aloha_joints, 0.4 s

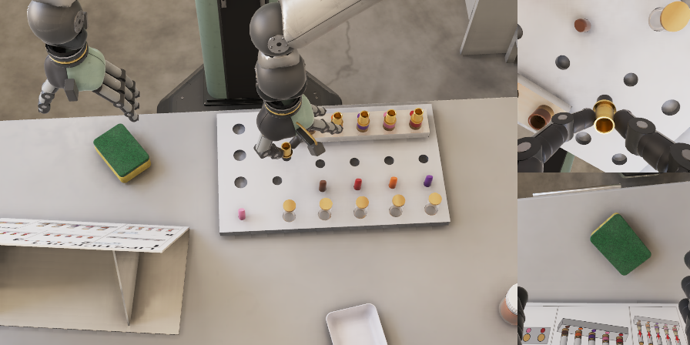R joints -33 142 36 124 -57 28 73, 450 -252 1076, 0 0 -100, 0 100 0, 126, tips 0 -75 145, 23 74 147, 0 74 147, -23 74 147. L joints 113 17 -117 104 -69 18 -64, 496 74 991, -2 5 -100, 52 -86 -5, 13, tips 0 17 144, 23 -92 138, 0 -14 146, -23 -89 140. Torso joints 763. Base. Camera 1197 31 2255, -46 0 -89, 3 100 -2
[1.978, 0.291, -2.036, 1.807, -1.198, 0.315, -1.125, 0.10, 0.000, 0.017, 0.144, 0.023, -0.092, 0.138, 0.000, -0.014, 0.146, -0.023, -0.089, 0.140, -0.584, 2.475, 0.626, 2.162, -0.990, 0.480, 1.277, 1.00, 0.000, -0.075, 0.145, 0.023, 0.074, 0.147, 0.000, 0.074, 0.147, -0.023, 0.074, 0.147, 0.763, 0.000, 0.000, 0.000]

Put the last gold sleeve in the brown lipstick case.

[2.009, 0.441, -1.990, 2.046, -1.237, 0.286, -0.897, 0.00, 0.000, 0.014, 0.143, 0.023, -0.092, 0.138, 0.000, -0.009, 0.144, -0.023, -0.093, 0.137, -0.586, 2.476, 0.626, 2.160, -0.990, 0.480, 1.275, 1.00, 0.000, -0.075, 0.145, 0.023, 0.074, 0.147, 0.000, 0.074, 0.147, -0.023, 0.074, 0.147, 0.763, 0.000, 0.000, 0.000]
